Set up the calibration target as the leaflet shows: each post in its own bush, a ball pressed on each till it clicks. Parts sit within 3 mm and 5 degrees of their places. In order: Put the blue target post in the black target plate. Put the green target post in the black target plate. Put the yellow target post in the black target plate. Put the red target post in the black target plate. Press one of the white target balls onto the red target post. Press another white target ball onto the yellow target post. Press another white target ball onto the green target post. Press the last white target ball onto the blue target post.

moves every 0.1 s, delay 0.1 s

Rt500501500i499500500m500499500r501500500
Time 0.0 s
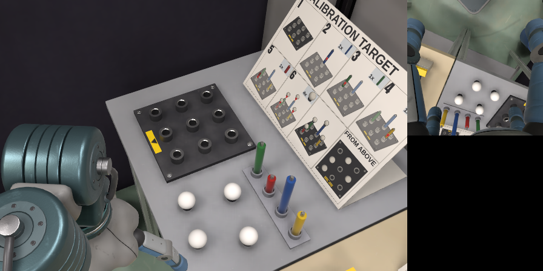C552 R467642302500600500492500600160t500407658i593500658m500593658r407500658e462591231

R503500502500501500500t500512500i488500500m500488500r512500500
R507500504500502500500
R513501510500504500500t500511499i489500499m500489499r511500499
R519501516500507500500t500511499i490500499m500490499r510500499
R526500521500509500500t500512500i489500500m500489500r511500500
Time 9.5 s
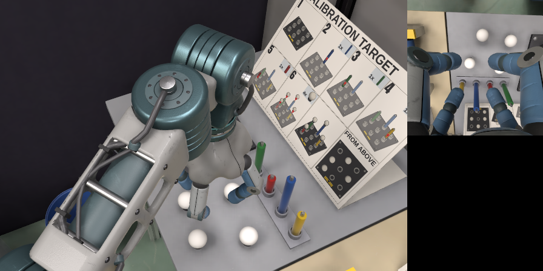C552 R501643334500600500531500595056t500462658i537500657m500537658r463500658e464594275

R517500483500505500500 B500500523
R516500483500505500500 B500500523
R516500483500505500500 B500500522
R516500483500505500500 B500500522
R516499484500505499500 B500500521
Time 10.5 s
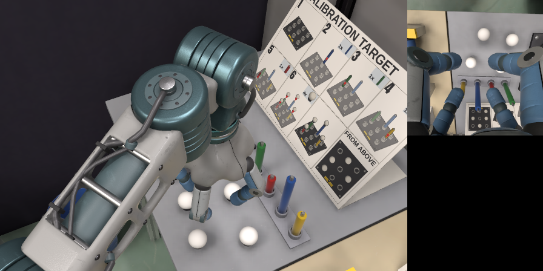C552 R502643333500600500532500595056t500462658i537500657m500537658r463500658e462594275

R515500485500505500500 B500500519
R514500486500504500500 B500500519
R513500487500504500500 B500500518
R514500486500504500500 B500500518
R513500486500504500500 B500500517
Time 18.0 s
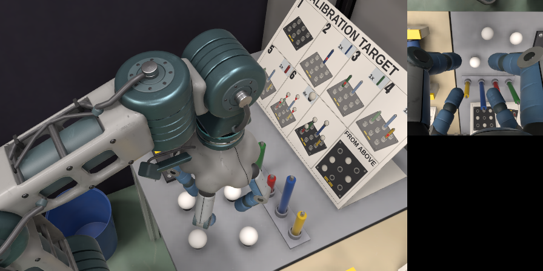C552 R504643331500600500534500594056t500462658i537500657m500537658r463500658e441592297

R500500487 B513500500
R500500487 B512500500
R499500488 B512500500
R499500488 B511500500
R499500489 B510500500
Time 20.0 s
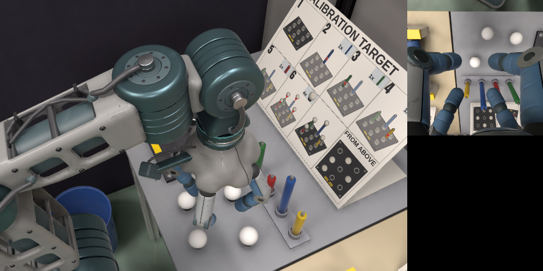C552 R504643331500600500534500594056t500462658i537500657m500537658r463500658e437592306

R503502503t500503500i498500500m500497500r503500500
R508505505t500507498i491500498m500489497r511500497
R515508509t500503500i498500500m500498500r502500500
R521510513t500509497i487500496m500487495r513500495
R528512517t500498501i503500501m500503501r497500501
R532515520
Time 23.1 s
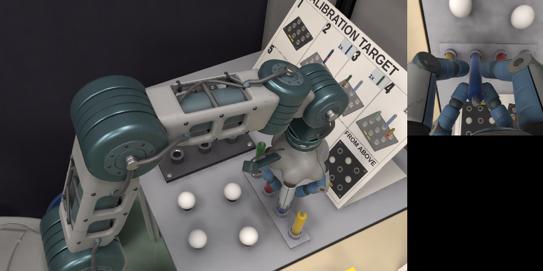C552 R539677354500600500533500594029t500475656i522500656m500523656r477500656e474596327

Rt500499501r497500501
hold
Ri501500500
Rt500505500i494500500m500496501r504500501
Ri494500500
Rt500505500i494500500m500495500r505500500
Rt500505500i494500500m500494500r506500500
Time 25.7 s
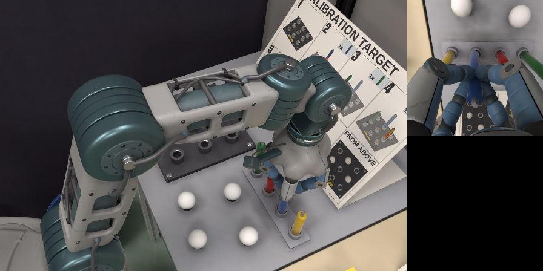C552 R539672354500600500534500594011t500486656i514500657m500516657r484500657e473596327

R493475499
R485476500
R475482503
R468489507
R469495518
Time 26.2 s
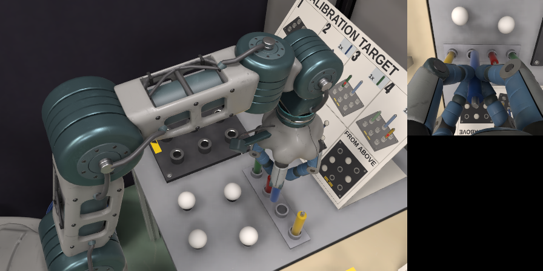C552 R529661355501600500534500594011t500486656i514500657m500516657r484500657e464593323

R474498529500500501500
R478500537
R479500541
R479500542
R480500542
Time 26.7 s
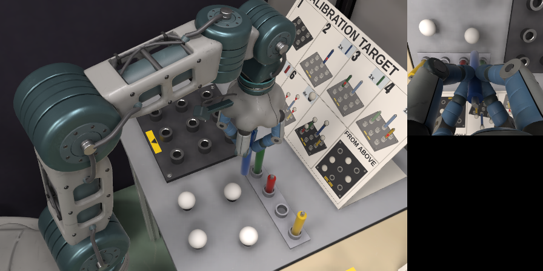C552 R518660371500600500534500594011t500486656i514500657m500516657r484500657e460592328

R484500543
R488499543
R491500543t500525483i459501465m500457464r543501465
R493501542i459501465r543501465
R495501540i459501466r543501465
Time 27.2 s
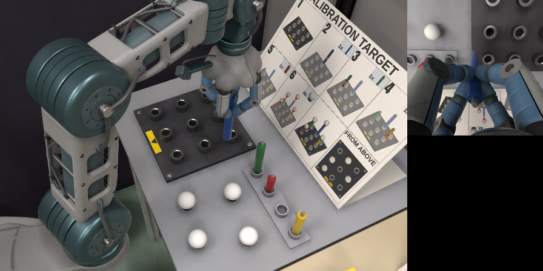C552 R510660396500600500533501594011t500486656i514500657m500516657r484500657e461593343

R495500538i459501465r543501464
R495499535i459501465r543501464
R495499533i459501465r543501464e507507521
R496503528i459502465r543502465e507507518
R497507523i459502465m499457464r543502464e504506516
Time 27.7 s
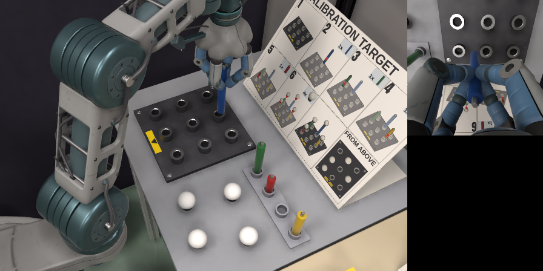C552 R508661414500600500534501594011t500486656i514500657m500516657r484500657e465597356

R498512515i459502465m499457464r543502464e502504510
R500513507i459502465m499457464r543502464e501502504
R501511500i459502465m499457464r543502464
R501506499i459502465m499457464r543502464
R500503500i459502465m499457464r543502464
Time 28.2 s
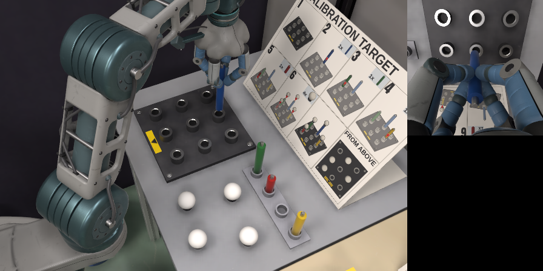C552 R507666418500600500534500594011t500486656i514500657m500516657r484500657e466598360

Ri459502465m499457464r543502464
Ri459502465m499457464r543502464
Ri459502466m499457464r543502465
Ri459502466m499457464r543502465
Ri459502465m499457464r543502464
R500500500i459502466m499457464r543502464
R499501500i459502465r543502464
R499502501i459502465r543502464
R500503501i459502465m499457463r543502464
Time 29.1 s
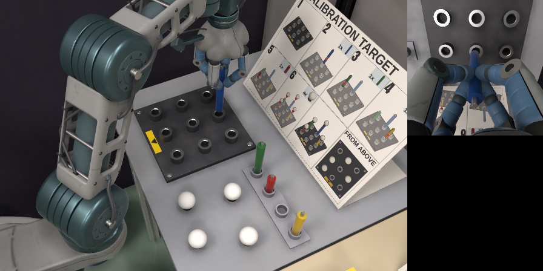C552 R507667418500600500534500594011t500486656i514500657m500516657r484500657e465598360

R500504501501500500500i459502465m499457463r543502464
R499504501t500525484i459502466m499457464r543502465
R499504500i459502466m499457464r543502465
R499505501i459502466m499457464r543502464
R500505501i459502466m499457464r543502464
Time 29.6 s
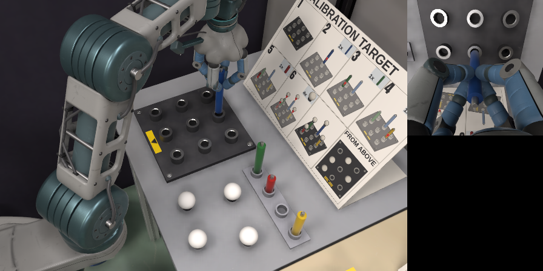C552 R507669419500600501534499594011t500486656i514500657m500516657r484500657e466598359

R500505501i459502466m499457464r543502464
R499505500i459502465m499457463r543502464
R499506500i459502465m499457463r543502464
R500505500i459502465m499457463r543502464
R500505501501500499500i459502465m499457463r543502464
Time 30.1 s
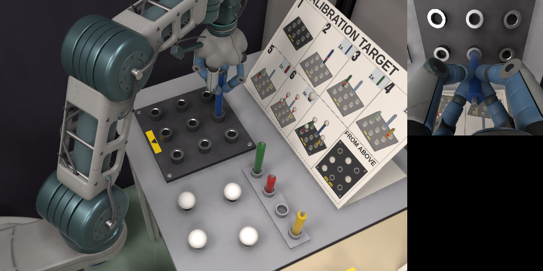C552 R507672419500600501534499594011t500486656i514500657m500516657r484500657e466598360

R500506500t500524484i459503465m499457463r543502464
R499506500i459503466m499456463r543502464
R500505500i459503466m499456463r543503464
R500505500i459503466m499456463r543503464
R500504500i459503466m499456463r543503464
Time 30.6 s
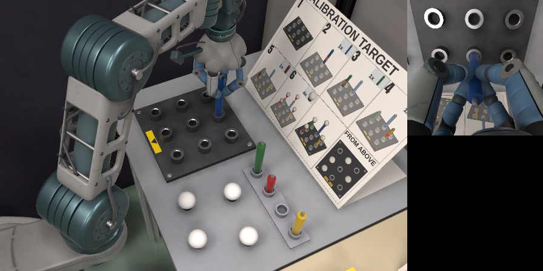C552 R507676419501600501534498594011t500486656i514500657m500516657r484500657e466598360

R500503500i459503466m499456463r543503464
R500503500i459503466m499456463r543503464
Ri459503466m499456463r543503464
Ri459503466m499456463r543503464
Ri459503466m499456463r543503464
R500500500t500524485i459503466m499456463r543503464
Ri459503466m499456463r543503464
Ri459503466m499456462r543503464
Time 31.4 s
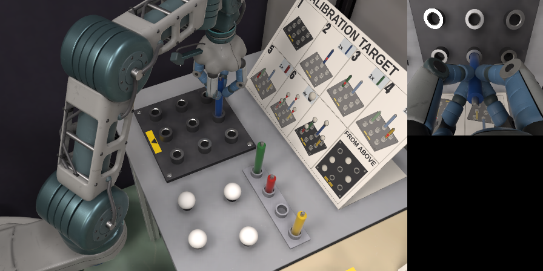C552 R507676419501600502534498594011t500486656i514500657m500516657r484500657e466598359

Ri459503466m499456462r543503464
Ri459503466m499456462r543503464
Ri459503466m499456462r543503464
Ri459503466m499456462r543503464
R500502501i459503466m499456462r543503464
R500504501i459503466m499456462r543503464
R500505501i459503466m499456462r543503464
R500506500i459503466m499456462r543503464
Ri459503466m499456462r543503464
Ri459503466m499456463r543503464
R500506501i459503466m499457463r543503464
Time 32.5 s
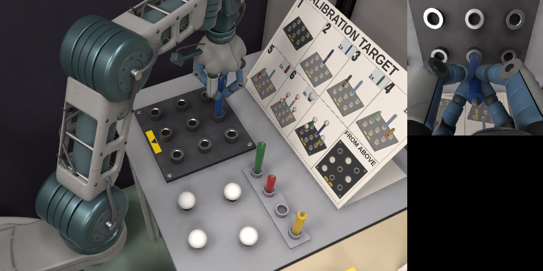C552 R507676419501600502534498594011t500486656i514500657m500515657r484500657e466598360

Ri459503466m499456463r543503464
Rt500523485i459503466m499456462r543503463
Ri459503466m499456462r543503463
Ri459503466m499456463r543503464
Ri459503466m499457463r543503464
Ri459503466m499456463r543503464
Rt500523486i459503466m499456462r543503464
Ri459503466m499456462r543503463
Ri459503466m499456463r543503464
Ri459503466m499456463r543503464
Ri459503466m499456462r543503463
R500503501i459503466m499456462r543503463
Rt500513493i475502484m499473482r527502483
R500502501t500501500i497500499m500497499r503500499
Rt500498500i502500500m500502500r498500500
Rt500496500i504500500m500504500r496500500
R500503500t500491499i511500499m500509499r492500499
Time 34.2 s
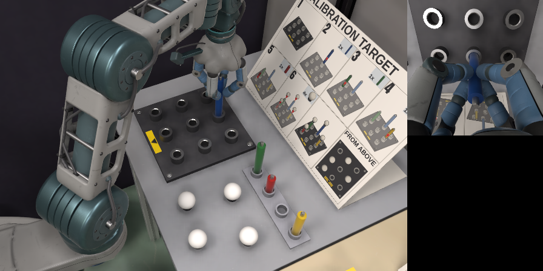C552 R507676419501600502534498594015t500484657i516500658m500518658r482500658e466598360

Rt500487500i514500499m500512499r488500499
Rt500491501i510500500m500508500r492500500
hold
R500498500i501500501
R500493500
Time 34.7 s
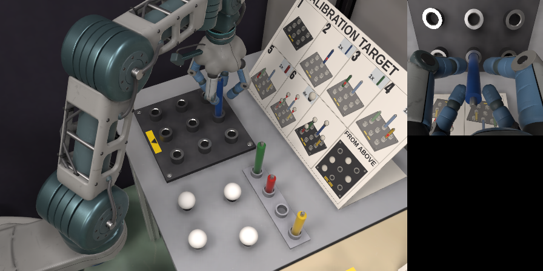C552 R507676419501600502534498594038t500471657i529500657m500528657r471500657e466598360

R500486499
R500480499
R499476500
R499474500
R500479500
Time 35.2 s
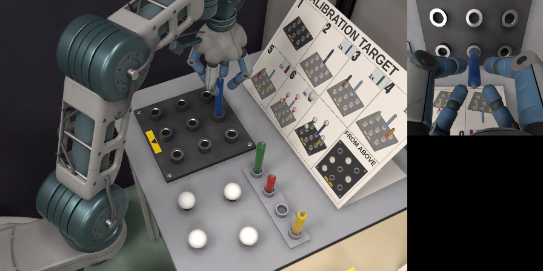C552 R507666419501600502534498594038t500471657i529500658m500528657r471500657e464597359

R500489500
hold
hold
hold
R500498500
R500495500
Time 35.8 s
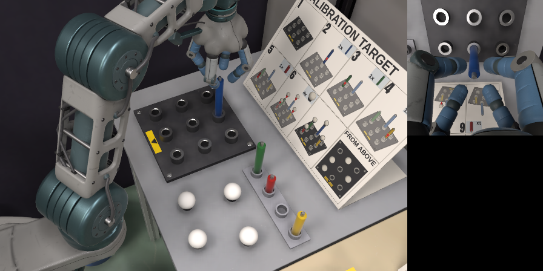C552 R507663419501600502534498594038t500471657i529500658m500528657r471500657e464597359

R501490500
R502486498
R505485492
R508488484
R512494477
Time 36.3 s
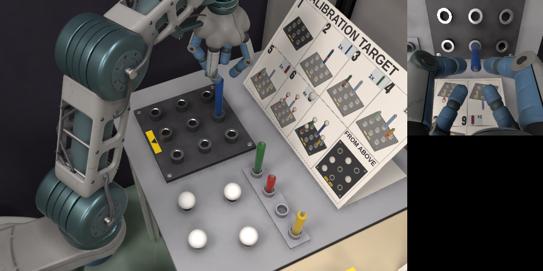C552 R508657417501600502534498594038t500471657i529500658m500528657r471500657e464597357

R514499473
R515502471
R515503468
R517503467499500500500
R517503466
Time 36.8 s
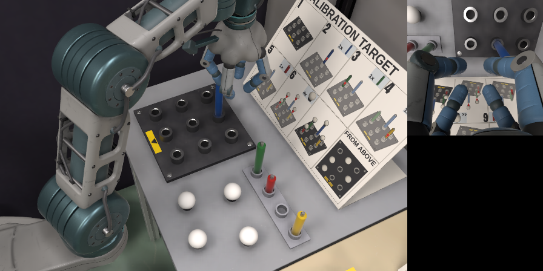C552 R516657402501600502534498594038t500471657i529500658m500528657r471500657e466595348

R517504465
R517504465e506500480
R518506466e507501482
R517510470e507500486
R512519479
